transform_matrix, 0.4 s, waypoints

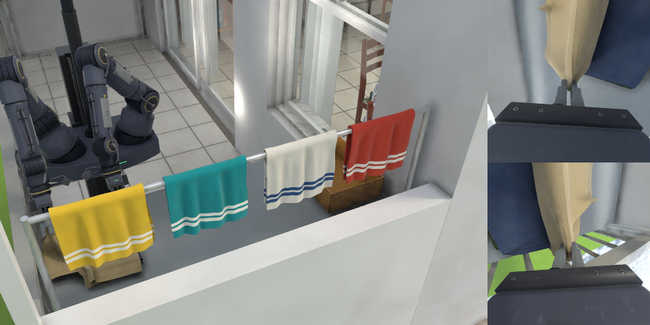R 487 -259 946, 53 0 -85, 85 -1 53, 10. L 488 -20 948, 53 0 -85, -85 0 -53, 7. Base. Camera 1859 -194 2143, -72 34 -60, 43 90 0
right matrix: 0.004 0.850 0.527 0.487 1.000 -0.005 0.001 -0.259 0.004 0.527 -0.850 0.946; gripper: 0.010
left matrix: 0.006 -0.849 0.528 0.488 -1.000 -0.005 0.003 -0.020 0.000 -0.528 -0.850 0.948; gripper: 0.007
base: 0.000 0.000 0.000

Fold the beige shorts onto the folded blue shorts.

right matrix: 0.003 0.815 0.580 0.461 1.000 -0.003 0.000 -0.255 0.002 0.580 -0.815 0.921; gripper: 0.006
left matrix: 0.003 -0.814 0.580 0.461 -1.000 -0.004 0.000 -0.016 0.003 -0.580 -0.814 0.923; gripper: 0.005
base: 0.000 0.000 -0.001
